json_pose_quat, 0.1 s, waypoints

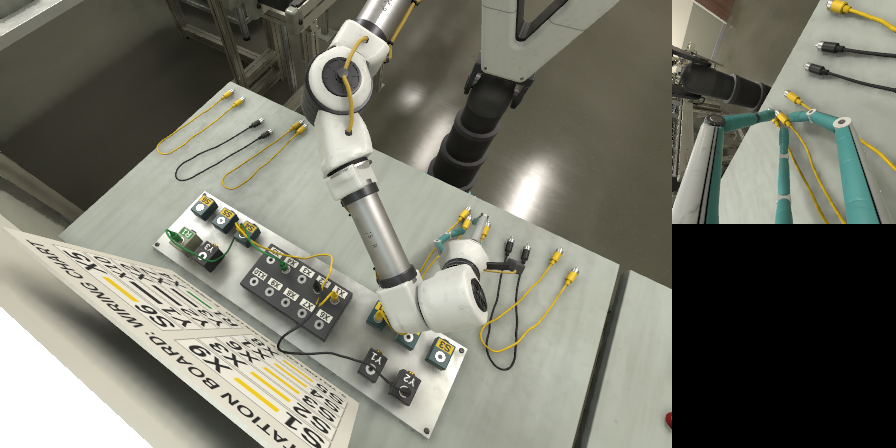R 368 67 39, -79 7 -62, 61 -5 -79, 22, tips 0 -22 199, 13 8 200, -14 8 199. Base. Camera 772 -46 688, -40 -22 -89, -45 89 -2
{"arm": {"position": [0.368, 0.067, 0.039], "rotation": [0.324, -0.661, -0.608, 0.296], "gripper": 0.022, "thumb": [0.000, -0.022, 0.199], "index": [0.013, 0.008, 0.200], "middle": [-0.014, 0.008, 0.199]}, "base": [0.000, 0.000, 0.000]}

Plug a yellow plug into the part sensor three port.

{"arm": {"position": [0.354, 0.061, 0.028], "rotation": [0.321, -0.662, -0.609, 0.296], "gripper": 0.023, "thumb": [0.000, -0.021, 0.199], "middle": [-0.013, 0.008, 0.199]}, "base": [0.001, -0.001, 0.000]}
